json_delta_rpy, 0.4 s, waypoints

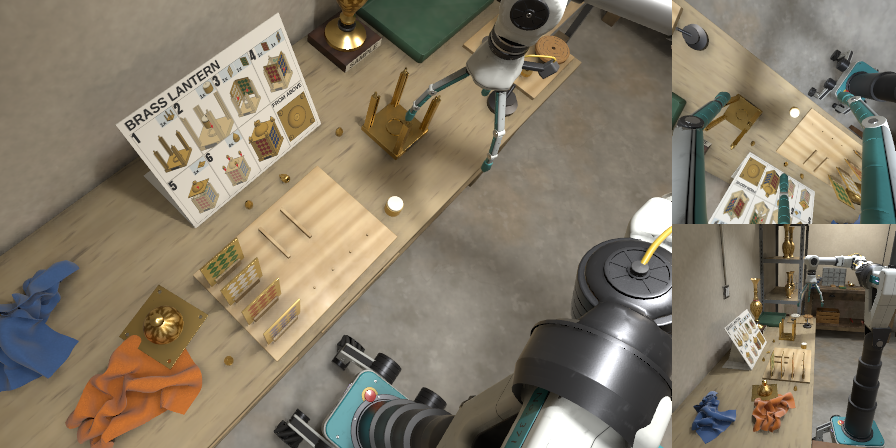R 310 -464 1103, 0 -1 -100, 0 100 -1, 175, tips 0 -96 200, 83 48 200, -83 48 200. Base. Camera 250 107 1808, 16 -34 -93, -79 -60 9

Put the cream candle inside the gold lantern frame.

{"arm": {"position": {"x": -2.6, "y": -10.0, "z": -3.5}, "rotation": {"roll": 0.6, "pitch": -0.1, "yaw": -0.1}}, "base": {"forward": 7.5, "left": 3.6, "turn_left": 0.1}}
